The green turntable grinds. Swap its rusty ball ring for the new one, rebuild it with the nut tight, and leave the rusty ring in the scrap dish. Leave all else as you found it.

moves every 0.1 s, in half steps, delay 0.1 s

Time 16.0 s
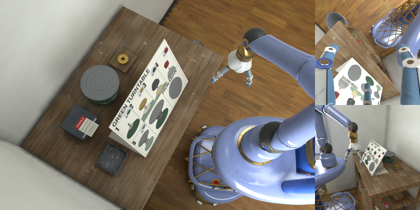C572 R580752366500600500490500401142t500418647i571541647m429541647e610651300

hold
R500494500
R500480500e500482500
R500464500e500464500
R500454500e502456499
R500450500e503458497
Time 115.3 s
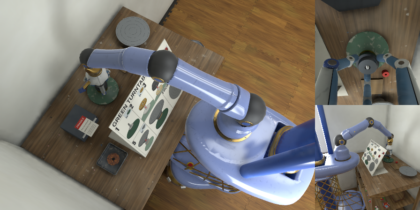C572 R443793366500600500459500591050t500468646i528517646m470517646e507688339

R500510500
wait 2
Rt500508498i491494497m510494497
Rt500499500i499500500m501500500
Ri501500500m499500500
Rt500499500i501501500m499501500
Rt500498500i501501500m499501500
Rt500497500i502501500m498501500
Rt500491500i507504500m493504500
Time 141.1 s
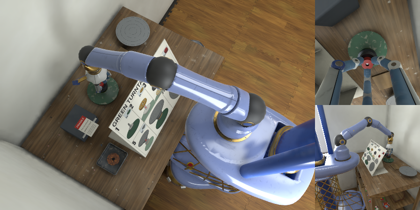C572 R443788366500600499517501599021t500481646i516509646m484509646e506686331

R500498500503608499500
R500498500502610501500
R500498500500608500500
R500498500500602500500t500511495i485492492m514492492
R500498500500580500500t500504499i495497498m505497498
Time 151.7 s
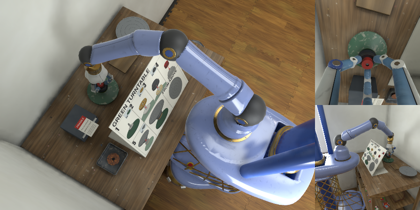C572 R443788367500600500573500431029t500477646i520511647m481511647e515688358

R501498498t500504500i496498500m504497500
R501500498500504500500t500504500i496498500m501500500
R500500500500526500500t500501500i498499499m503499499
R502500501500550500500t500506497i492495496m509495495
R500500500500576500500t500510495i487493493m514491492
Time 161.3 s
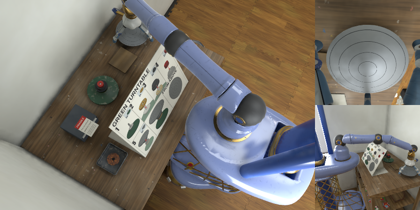C572 R476803442500600500583500556142t500398632i590552633m412551633e522719378

Rt500504503i495497503m505497504
Rt500504503i495497504m504497504
Rt500503503i496497504m504498504
Rt500503503i497498503m504498504
Rt500503503i496498503m505497504
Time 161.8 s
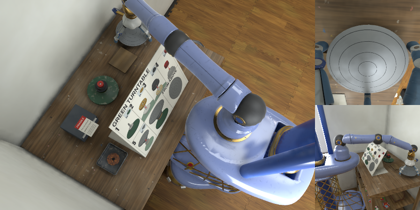C572 R476803442500600500583500556142t500403637i584548637m417548638e522719378

Rt500505504i495498504m502499501
Rt500506503i496498503
Rt500506503i500500499
Rt500513505i482489508m521488510
Rt500527508i461477511m542475512
Rt500541509i444467508m559466508
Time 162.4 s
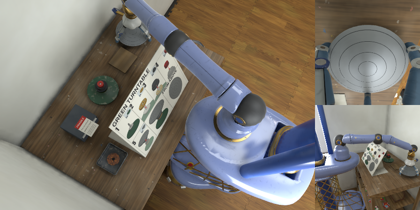C572 R476803442500600500583500556142t500411641i578546640m421546641e522719378

hold
Ri446469507
R500496500
R500486500m555467507
R500470500
R500456500
R502442501
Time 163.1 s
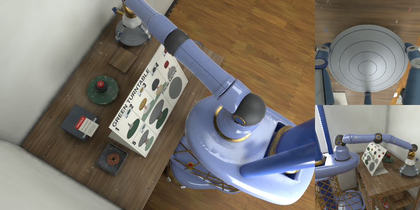C572 R476799442500600500583500556142t500411642i578545640m423546641e522715377

R502440501
R502454501
R500470500
R498482499
hold
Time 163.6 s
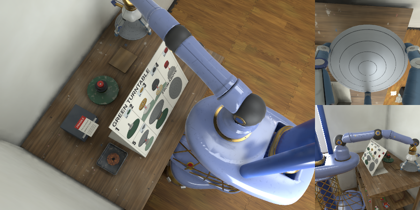C572 R476788443500600500583500556142t500411642i578545640m423546641e522709376

R501494498
hold
hold
Ri446468507m555466506
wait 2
R497494492
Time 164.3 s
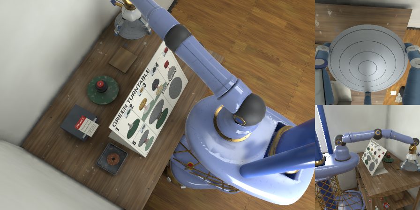C572 R476788442500600500583500556142t500410641i578545640m423546641e522709376

R492490480
R484486462m554466506
R478484448
R469480430
R464476418
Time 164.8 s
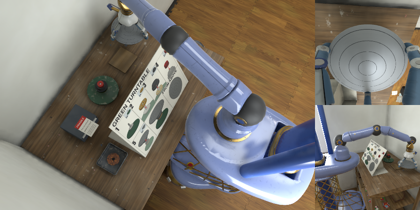C572 R471785431499600500583500556142t500410641i578545640m423545641e517698367

R461474414e471458435
R460474413e475464435
R460474412e480466440
R461474410e484466440
R463478411m553465506
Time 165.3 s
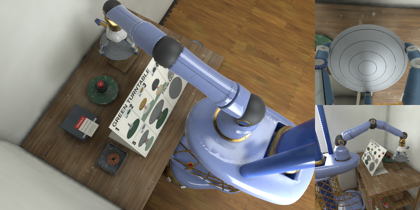C572 R460779407499600501583500556142t500410641i578545640m423545641e511687349

R465482412
R465484412
R464482409
R462486408
R462490413
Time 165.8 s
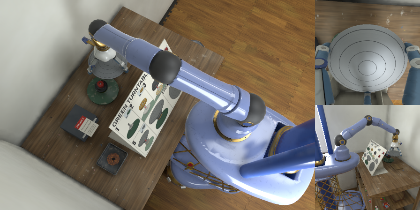C572 R450776382500600501583500556142t500410641i578545640m423545641e508682333

R466498423
R472504440
R482506461
R489502478i447467507
R495498488
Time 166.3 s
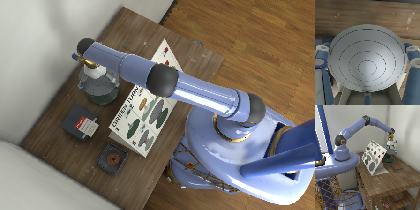C572 R443778367500600501583500556142t500410641i577545641m423545641e506683326

R498496495
R501496498
R501496498
hold
hold
hold
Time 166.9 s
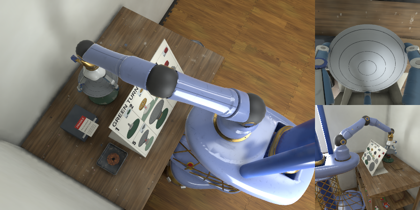C572 R443778366500600500583500556142t500410641i578545641m423545641e506683326

R502504501
R500514500
R501524498
R503528499
R502524501
R502518501t501540509i447466507m553466507
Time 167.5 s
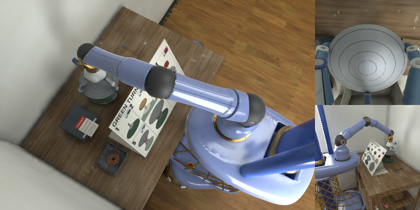C572 R443784366500600500583500556142t500410641i578545641m423545641e505687326

R503514499
R501510498
hold
hold
hold
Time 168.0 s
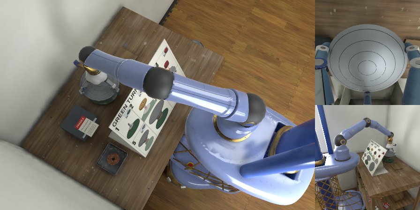C572 R443788366500600500583500556142t500410641i578544641m423544641e504688326

R500502500t500520507i474483509m526483509
Rt500499500i500500501m500500501
Rt500499500i501500500m499500500
R500500500t500499499i501500499m500500499
Rt500500499i500500499m500500499
Rt500499499i501501499m499500499
Rt500490492i509505494m491505494
Rt500484487i516510488m484510488
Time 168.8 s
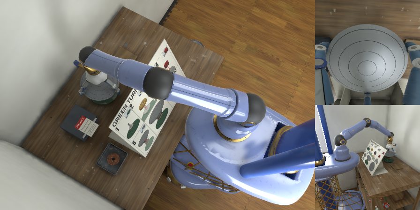C572 R443788366500600500583500556142t500406639i582547638m419547639e504688326

Rt500489490i513508490m486508490
Rt500496497i506504496m494503496
Ri499500501m501499501
Ri498499502
hold
hold
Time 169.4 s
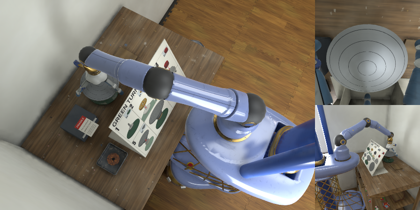C572 R443788366500600500583500556142t500394630i593554631m407553631e504688326

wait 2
R500494500
R500486500
R500474500
R500458500
R499438502
R497420505
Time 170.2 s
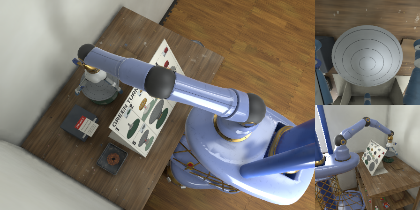C572 R443780366500600500583500556142t500394630i593554631m407553631e506683326

R498420508
R497428510
R497444510
R498466508
R500482504
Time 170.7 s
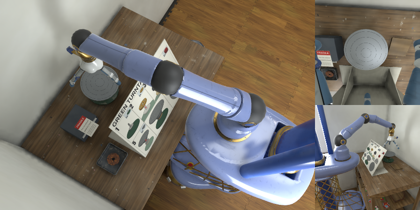C572 R442762368499600500583500556142t500394630i593554631m407553631e510678327

R499492502
hold
hold
hold
hold
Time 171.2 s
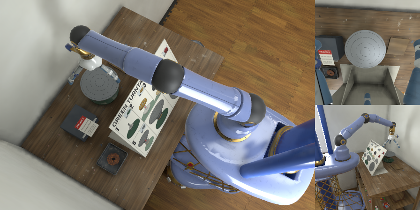C572 R442760369500600500583500556142t500394630i593554631m407553631e510678327

hold
hold
hold
hold
hold
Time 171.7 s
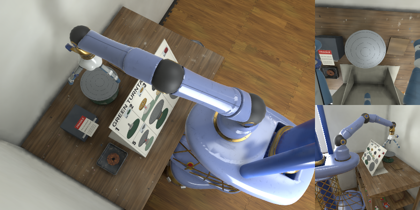C572 R442760369500600500583500556142t500394630i593554631m407553631e510678327

done
